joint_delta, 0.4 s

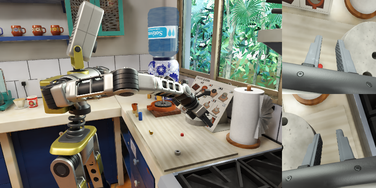R joints 104 14 -120 68 -95 39 44, 665 -44 159, 60 20 -77, 34 -94 2, 27. L joints 79 22 -78 86 -141 90 80, 608 120 165, 62 22 -76, 35 -94 1, 26. Torso joints 490. Base. Camera 465 -879 531, -12 96 -27, 99 12 -4

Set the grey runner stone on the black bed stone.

R454473573384604503291504 L516454509439500503514504 B500500500
